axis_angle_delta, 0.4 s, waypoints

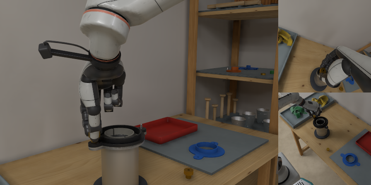R 595 230 188, 2 -2 -100, 89 -45 3, 18, tips 23 44 176, 34 83 178, 9 84 177, -14 58 83, -30 58 74. Base. Camera 27 574 404, 74 -64 -18, -65 -76 0

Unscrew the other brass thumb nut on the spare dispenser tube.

position: -0.1 -0.1 0.1; rotation: 0.02 -0.02 1.00 31.1; gripper: 0.3; thumb: -0.1 2.2 -0.7; index: -0.2 -1.0 -0.3; middle: 0.0 -0.9 -0.4; ring: -0.1 0.2 -0.3; little: 0.0 0.1 -0.2
base: 0.0 0.0 0.0
